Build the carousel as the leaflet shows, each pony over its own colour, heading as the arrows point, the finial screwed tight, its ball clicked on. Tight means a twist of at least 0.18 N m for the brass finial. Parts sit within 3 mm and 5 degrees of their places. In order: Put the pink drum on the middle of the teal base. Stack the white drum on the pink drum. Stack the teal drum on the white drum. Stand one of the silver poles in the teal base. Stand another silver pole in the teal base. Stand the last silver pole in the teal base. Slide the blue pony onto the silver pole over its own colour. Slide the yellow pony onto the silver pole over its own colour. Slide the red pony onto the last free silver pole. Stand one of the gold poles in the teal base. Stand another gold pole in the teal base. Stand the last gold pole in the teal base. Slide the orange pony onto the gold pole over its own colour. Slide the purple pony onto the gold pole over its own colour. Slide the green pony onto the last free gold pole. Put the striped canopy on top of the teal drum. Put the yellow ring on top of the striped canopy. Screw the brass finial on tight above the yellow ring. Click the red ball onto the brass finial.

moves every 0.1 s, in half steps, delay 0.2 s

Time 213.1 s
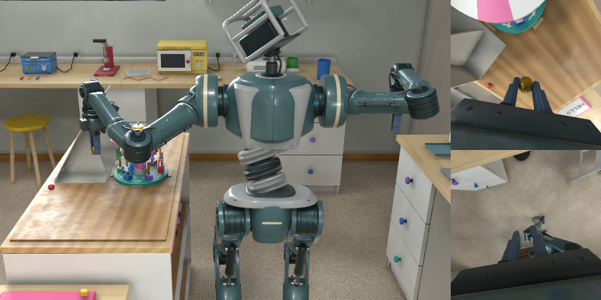C522 R655666706500600500501500400024e648616630 L394675686498600500551501414027e435646628

Re498496501 L565464582501490497500e466420524
L560464585501490497500e459432536
L557466587502490499500e452446551
L554466589502490499500e448452564
L549472585502490499500e453452568
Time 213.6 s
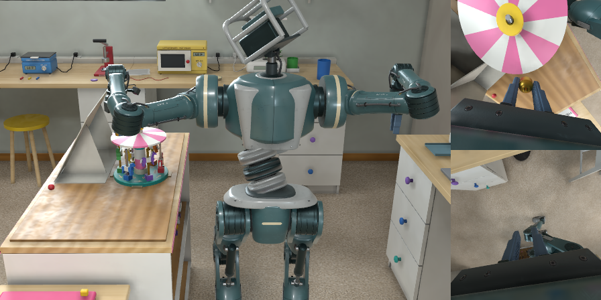C522 R655666706501600500501500400024e648615630 L411665706498600500558501419027e426626635

L541478576502490499500e461456562
L533486560e474460552
L522494543502496499500e483474537
L513502525
L506502513
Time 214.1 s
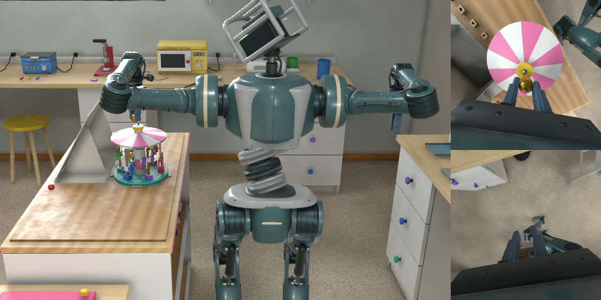C522 R655666706500600500501500400024e648615630 L421660724499600500564501423027e417616650

hold
hold
L500500500500498500500
hold
L500500500500500500500
hold
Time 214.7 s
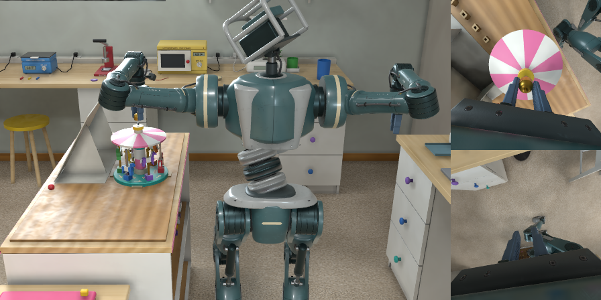C522 R655666706500600500501500400024e648615630 L422660725499600500564501424027e416615651

hold
L499508498
L499516498
L499518498
L502516499
L502514499
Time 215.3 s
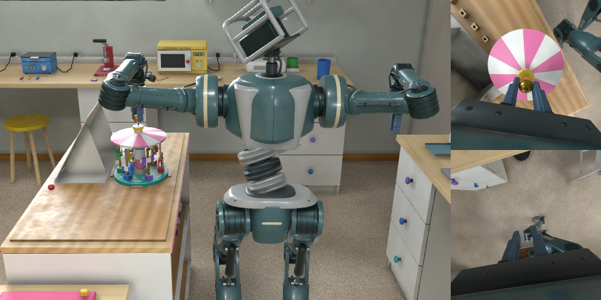C522 R655666706500600500501500400024e648615630 L421662725499600501564501423027e417615651

L500512500
hold
L499504498
hold
hold
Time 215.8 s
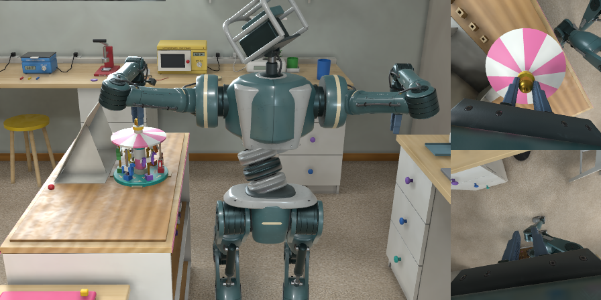C522 R655666706500600500501500400024e648615630 L422665725499600501564501423027e417615651

L500500500
hold
hold
hold
L499502498500546500504
L499504498500590500500
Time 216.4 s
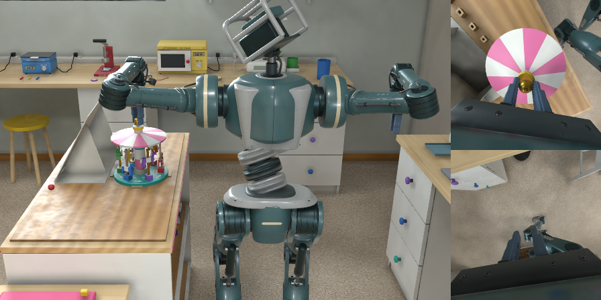C522 R655666706500600500501500400024e648615630 L422665725499600501564501423027e417615651

L499504498499612498500e494522499
L499504498499614498500
L499504498497614499500
L499504498498614501500e495518503
L499504498498614501500
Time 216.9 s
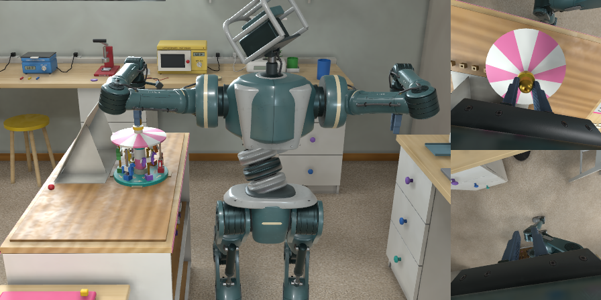C522 R655666706500600500501500400024e648615630 L422665725499600501478501402027e416619651

L499504498498614501500
L499502498497614499500e496516500
L499502498497614499500
L499502498497614499500
L500502500497614499500e495514503
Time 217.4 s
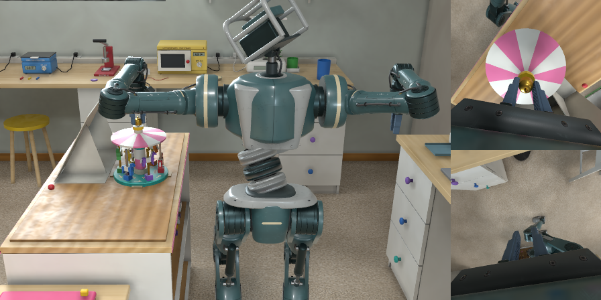C522 R655666706500600500501500400024e648615630 L422665725499600501403499477027e415623651

L500502500499614498500e500498500
L500502500499614498500
L500502500500612500500
L500502500499614498500
L500502500499614498500
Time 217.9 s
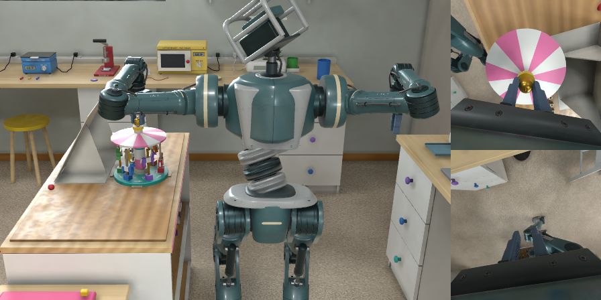C522 R655666706500600500501500400024e648615630 L421665725499600501423498564027e415624652

L500502500499614498500e501498497
L500502500497612499500
L502502499497612499500
L501502497499614498500
L501502497499614498500e503492501
